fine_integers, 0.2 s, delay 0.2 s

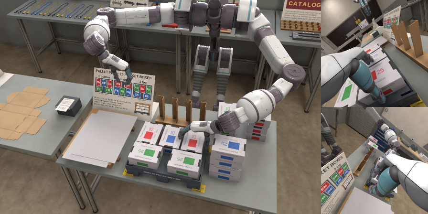R 631 -421 1082, 0 0 -100, 2 100 0, 31, tips 22 32 153, 30 83 155, 6 84 155. L 784 20 872, -1 -22 -97, 0 97 -22, 119, tips 21 14 152, 30 -129 154, 5 -130 155. Base. Camera 1796 176 2035, -70 -23 -67, -27 96 -5
63119,-42107,108227,279,31396,50,3125,2169,3196,15331,2984,8340,15486,585,8383,15452,78353,1983,87231,-79,-31165,3534,11900,2149,1375,15178,2971,-12947,15363,550,-13039,15470,0,0,0

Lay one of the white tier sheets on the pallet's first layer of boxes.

63168,-42034,107819,282,31352,-283,3112,2161,3224,15328,2981,8363,15491,582,8375,15456,78411,1966,87846,-75,-31179,3540,11900,2157,1390,15174,2965,-12974,15354,553,-13061,15467,-9,-12,2
